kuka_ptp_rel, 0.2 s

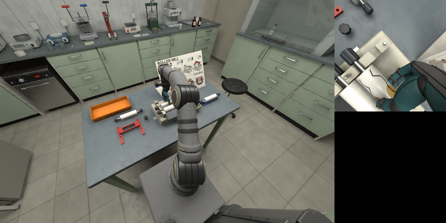R joints 28 44 17 65 -14 85 -11, 470 -147 99, -76 1 -65, 65 0 -76, 29, tips 13 19 104, 17 60 105, 3 61 105. Torso joints 514. Base. Head -29 50. Camera 8 120 642, 56 -32 -76, -49 -87 0

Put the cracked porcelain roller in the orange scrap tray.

PTP_REL {A1 -0.24, A2 -1.33, A3 0.08, A4 -1.75, A5 0.26, A6 2.62, A7 -0.22}
GRIP(13.8)
